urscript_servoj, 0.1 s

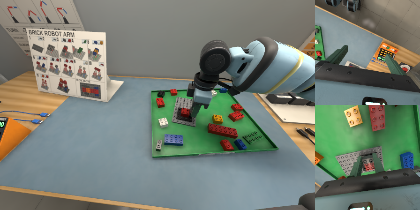R joints 131 41 -86 107 95 -96 -3, 511 -180 47, 0 0 -100, -94 35 0, 30. L joints 50 136 21 109 -35 101 -151, 333 350 319, 0 0 -100, 0 100 0, 110. Torso joints 244. Base. Head -5 45. Camera 243 -7 363, 70 -6 -71, -9 -100 0
servoj([2.2896, 0.7174, -1.4954, 1.8718, 1.6605, -1.6730, -0.0542]) # right
rq_move(184) # right
servoj([0.8672, 2.3705, 0.3598, 1.9071, -0.6042, 1.7634, -2.6429]) # left
rq_move(0) # left
set_torso([0.244])
set_base([0.000, 0.000, 0.0000])
set_head([-0.0912, 0.7897])

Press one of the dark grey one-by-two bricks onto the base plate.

servoj([2.2840, 0.7079, -1.4972, 1.8701, 1.6545, -1.6680, -0.0473]) # right
rq_move(252) # right
set_base([0.000, 0.000, 0.0001])
